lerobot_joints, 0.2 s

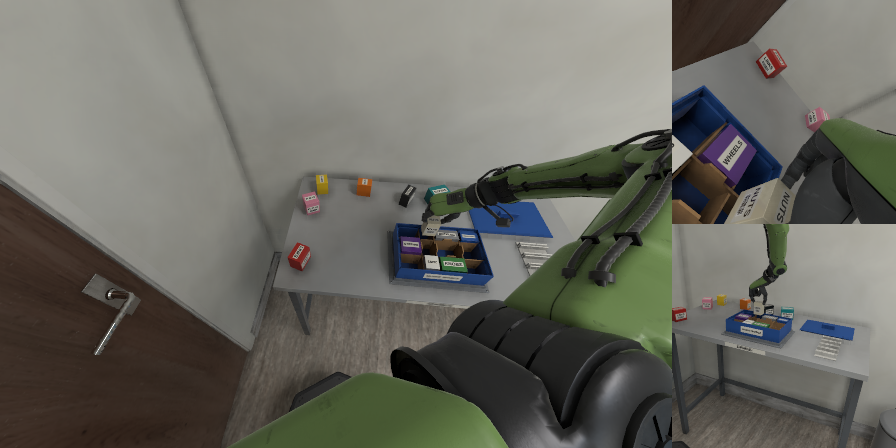R joints -51 102 81 34 46, 414 -504 141, 24 -13 -96, 51 86 1, 23, tips 15 20 124, 15 72 125, 6 44 67, -10 41 60. Torso joints 794. Base. Head -25 52. Camera 118 -32 722, 56 -26 -79, -42 -91 0
{"j1.pos": -51.4, "j2.pos": 101.8, "j3.pos": 80.8, "j4.pos": 34.1, "j5.pos": 45.6, "grip.pos": 24, "thumb_x.pos": 15.3, "thumb_y.pos": 20.0, "thumb_z.pos": 124.2, "index_x.pos": 15.2, "index_y.pos": 71.6, "index_z.pos": 125.4, "middle_x.pos": 6.4, "middle_y.pos": 43.6, "middle_z.pos": 67.1, "ring_x.pos": -10.4, "ring_y.pos": 41.2, "ring_z.pos": 59.5, "t1.pos": 794.1, "forward.pos": 0.0, "left.pos": 0.0, "turn_left.pos": 0.0, "pan.pos": -25.1, "tilt.pos": 52.1}

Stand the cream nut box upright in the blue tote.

{"j1.pos": -51.4, "j2.pos": 101.8, "j3.pos": 80.7, "j4.pos": 34.3, "j5.pos": 45.7, "grip.pos": 8, "thumb_x.pos": 15.7, "thumb_y.pos": 26.4, "thumb_z.pos": 123.4, "index_x.pos": 15.9, "index_y.pos": 65.5, "index_z.pos": 124.5, "middle_x.pos": 6.4, "middle_y.pos": 43.7, "middle_z.pos": 67.0, "ring_x.pos": -10.4, "ring_y.pos": 41.3, "ring_z.pos": 59.5, "t1.pos": 788.6, "forward.pos": 0.0, "left.pos": 0.0, "turn_left.pos": 0.0, "pan.pos": -25.0, "tilt.pos": 52.1}
